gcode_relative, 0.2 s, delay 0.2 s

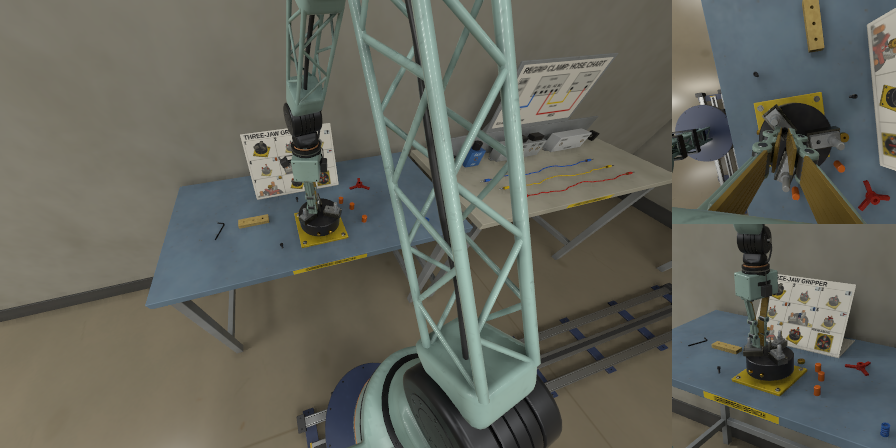R 684 115 147, 1 -1 -100, 96 -29 1, 12. Camera 56 190 745, 65 -17 -74, -26 -97 0

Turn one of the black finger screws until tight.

G91 G1 X2.4 Y-0.3 Z0.1 A-0.1 B-0.2 C16.6 S25.6
